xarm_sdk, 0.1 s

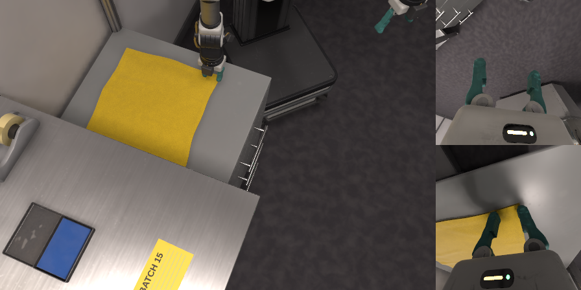R 211 -369 129, -1 0 -100, 69 72 -1, 30. L 400 53 385, 0 0 -100, 0 100 0, 72. Camera 843 -607 1207, -35 14 -93, 39 92 -1
right.set_servo_cartesian([211.4, -369.3, 129.4, -179.5, -0.1, 136.2])
right.set_gripper_position(355)
left.set_servo_cartesian([400.1, 52.7, 385.1, 180.0, 0.0, 180.0])
left.set_gripper_position(850)

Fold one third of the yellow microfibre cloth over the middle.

right.set_servo_cartesian([209.5, -370.8, 127.5, -179.5, 0.0, 136.2])
right.set_gripper_position(237)
left.set_servo_cartesian([400.1, 52.7, 385.1, 180.0, 0.1, 180.0])
